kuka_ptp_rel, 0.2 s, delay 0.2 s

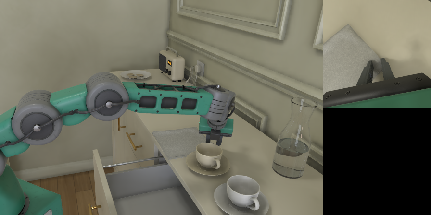R joints 48 59 3 43 -43 52 -23, 645 -410 879, 46 11 -88, 25 -97 1, 24. Torso joints 458. Camera -287 -602 1418, 84 37 -39, 42 -91 4

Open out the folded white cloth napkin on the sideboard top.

PTP_REL {A1 0.04, A2 0.89, A3 -0.67, A4 -0.73, A5 -0.90, A6 0.67, A7 1.06}
GRIP(20.9)
